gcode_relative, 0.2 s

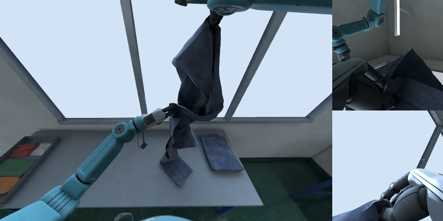R 549 -153 1004, 73 -12 -67, 58 -41 71, 0, tips 15 40 124, 24 53 125, 4 52 124. L 471 -31 693, 69 -69 -22, 28 54 -79, 0, tips 15 -43 122, 19 -57 125, 4 -56 124. Base. Head 0 40. Camera 96 0 1014, 77 0 -64, 0 -100 0

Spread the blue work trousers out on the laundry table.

T1 G91 G1 X1.7 Y-16.9 Z-13.2 A0.3 B0.5 C2.1 S0.0
T2 G91 G1 X-0.5 Y6.2 Z20.6 A-4.7 B5.3 C0.6 S0.0
